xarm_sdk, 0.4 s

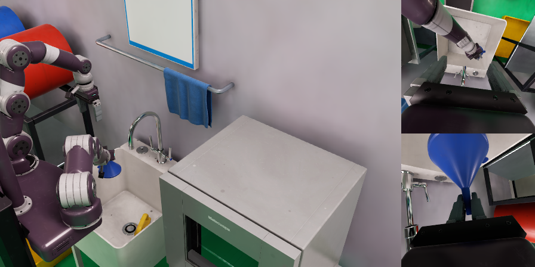R 504 294 1029, 56 60 -57, -74 68 -1, 18. L 395 190 1370, 0 0 -100, 0 100 0, 94. Camera -392 -1087 2308, 61 53 -59, 65 -76 -1
right.set_servo_cartesian([504.2, 293.8, 1029.3, -179.2, 55.3, -132.0])
right.set_gripper_position(166)
left.set_servo_cartesian([395.2, 190.0, 1369.9, 179.9, 0.1, -180.0])
left.set_gripper_position(850)

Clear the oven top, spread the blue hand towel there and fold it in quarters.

right.set_servo_cartesian([504.6, 293.4, 1023.6, -179.2, 55.2, -132.0])
right.set_gripper_position(0)
left.set_servo_cartesian([395.6, 190.6, 1364.8, 180.0, 0.1, -180.0])
